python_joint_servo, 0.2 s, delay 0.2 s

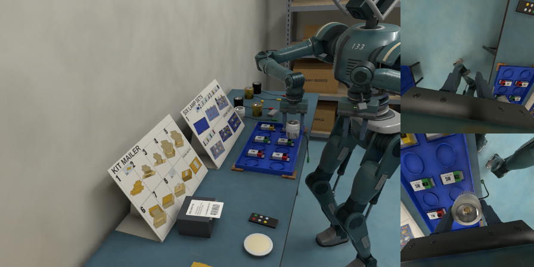R joints 78 18 -91 111 -102 89 38, 346 -2 937, 0 0 -100, -82 57 0, 58. L joints 74 85 -62 132 -83 100 92, 310 335 1058, 0 0 -100, 70 -71 0, 39. Torso joints 438. Base. Camera 968 1135 1605, -16 -87 -47, -97 23 -10
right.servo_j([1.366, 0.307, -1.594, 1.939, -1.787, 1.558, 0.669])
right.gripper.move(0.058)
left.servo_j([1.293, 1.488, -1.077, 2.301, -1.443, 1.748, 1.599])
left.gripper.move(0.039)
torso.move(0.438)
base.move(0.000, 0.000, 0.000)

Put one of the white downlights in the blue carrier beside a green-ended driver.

right.servo_j([1.317, 0.348, -1.639, 1.877, -1.851, 1.492, 0.582])
right.gripper.move(0.053)
